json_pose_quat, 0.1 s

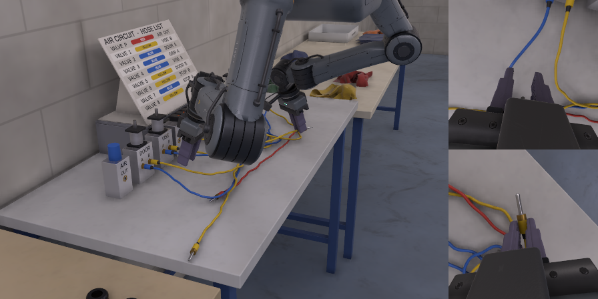R 176 -398 59, -21 -28 -94, -81 59 0, 13. L 349 71 113, 34 0 -94, 0 -100 0, 30. Base. Camera -253 1106 625, 40 -83 -38, -91 -42 -3
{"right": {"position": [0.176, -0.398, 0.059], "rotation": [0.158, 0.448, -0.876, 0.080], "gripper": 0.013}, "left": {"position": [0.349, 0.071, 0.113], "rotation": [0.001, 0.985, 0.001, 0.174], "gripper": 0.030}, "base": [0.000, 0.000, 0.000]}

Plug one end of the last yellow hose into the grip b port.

{"right": {"position": [0.191, -0.409, 0.078], "rotation": [0.155, 0.519, -0.835, 0.093], "gripper": 0.000}}
